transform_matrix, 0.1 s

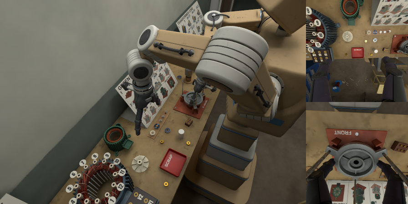R 287 15 68, 18 1 -98, 1 100 1, 104, tips 0 -62 146, 0 58 147. L 342 404 336, 0 0 -100, 0 -100 0, 126, tips 0 75 146, 0 -74 147. Base. Camera 99 709 862, 38 -54 -76, -87 -49 -9
right matrix: -0.983 0.007 0.183 0.287 0.010 1.000 0.013 0.015 -0.183 0.014 -0.983 0.068; gripper: 0.104; thumb: 0.000 -0.062 0.146; index: 0.000 0.058 0.147
left matrix: 1.000 0.000 -0.001 0.342 0.000 -1.000 -0.001 0.404 -0.001 0.001 -1.000 0.336; gripper: 0.126; thumb: 0.000 0.075 0.146; index: 0.000 -0.074 0.147
base: 0.000 0.000 0.000

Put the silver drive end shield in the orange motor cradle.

right matrix: -0.982 0.007 0.191 0.287 0.009 1.000 0.011 0.014 -0.191 0.012 -0.982 0.063; gripper: 0.089; thumb: 0.000 -0.030 0.146; index: 0.000 0.010 0.140
left matrix: 1.000 0.000 -0.001 0.341 0.000 -1.000 -0.001 0.404 -0.001 0.001 -1.000 0.336
